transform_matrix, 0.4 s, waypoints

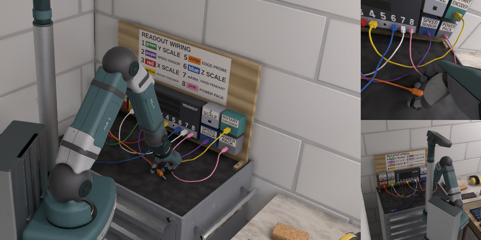R 240 463 13, -37 20 -91, 84 49 -23, 20, tips 15 9 124, 20 50 123, 5 40 64. Base. Camera 471 -1155 1118, -10 87 -48, 99 15 6
matrix: -0.397 0.842 -0.365 0.240 0.848 0.489 0.204 0.463 0.351 -0.229 -0.908 0.013; gripper: 0.020; thumb: 0.015 0.009 0.124; index: 0.020 0.050 0.123; middle: 0.005 0.040 0.064
base: 0.000 0.000 0.000

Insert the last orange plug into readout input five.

matrix: -0.397 0.842 -0.365 0.239 0.848 0.489 0.204 0.462 0.350 -0.229 -0.908 0.013; gripper: 0.005; thumb: 0.013 0.025 0.125; index: 0.020 0.048 0.122
